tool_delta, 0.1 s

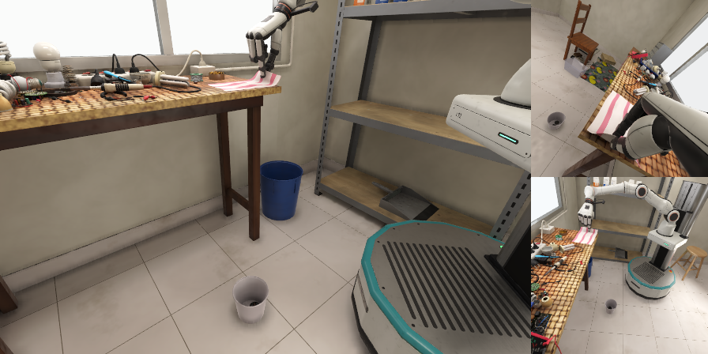R -1 109 993, -3 100 -2, -81 -4 -58, 0, tips 22 58 178, 26 76 179, 9 64 89, -14 61 80, -31 59 72. Camera 899, 1 48 88, 100 -2 0

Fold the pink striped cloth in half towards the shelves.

R500509498518499501500t501518494i502480493m500500500r500500500l501500500
